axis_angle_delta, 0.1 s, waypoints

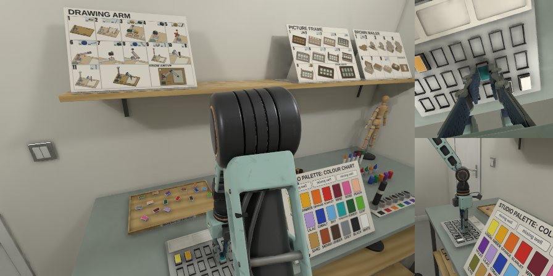R 404 -85 42, 0 0 -100, 0 -100 0, 18. Base. Camera 8 105 666, 87 -30 -39, -33 -95 0

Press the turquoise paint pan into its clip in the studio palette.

position: 0.0 0.0 -0.4; rotation: 0.09 0.23 0.97 0.6; gripper: 0.8
base: 0.1 0.0 0.0
